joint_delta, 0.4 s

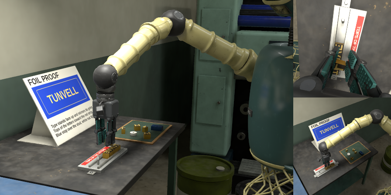R joints 120 -5 52 75 -46 -65 -4, 777 224 78, -1 1 -100, 89 -45 -1, 25. Torso joints 554. Base. Camera 632 1560 536, 0 -98 -22, -100 -1 2

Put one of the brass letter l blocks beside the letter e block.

R469446517423495477437490 B500500500
